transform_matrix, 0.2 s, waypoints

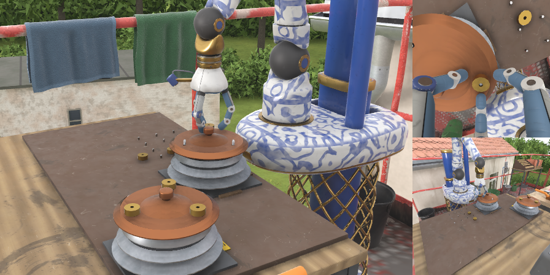R 351 55 932, 0 0 -100, -86 -51 0, 46, tips 0 -32 145, 26 15 147, -27 15 147. Base. Camera 955 1092 1361, -46 -81 -36, -87 50 0
matrix: 0.510 -0.860 0.002 0.351 -0.860 -0.510 0.004 0.055 -0.002 -0.004 -1.000 0.932; gripper: 0.046; thumb: 0.000 -0.032 0.145; index: 0.026 0.015 0.147; middle: -0.027 0.015 0.147
base: 0.000 0.000 0.000

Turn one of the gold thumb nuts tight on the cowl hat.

matrix: 0.512 -0.859 -0.002 0.352 -0.859 -0.512 0.002 0.056 -0.002 0.000 -1.000 0.930; gripper: 0.050; thumb: 0.000 -0.038 0.148; middle: -0.026 0.015 0.147
